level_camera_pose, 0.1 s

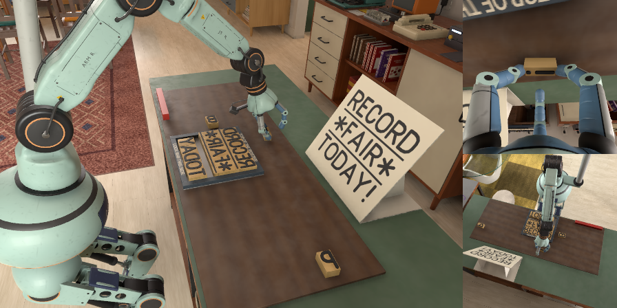R 131 596 938, 34 94 5, 34 -18 92, 53, tips 0 -35 147, 30 19 147, -28 16 146. Base. Camera 1435, 0 60 80, 100 0 0
R533649485534594505534482592053t500500500i500500500m500500500 B500500500

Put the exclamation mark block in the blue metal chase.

R533649485534594505534482592038t500502499i495495497m501499499
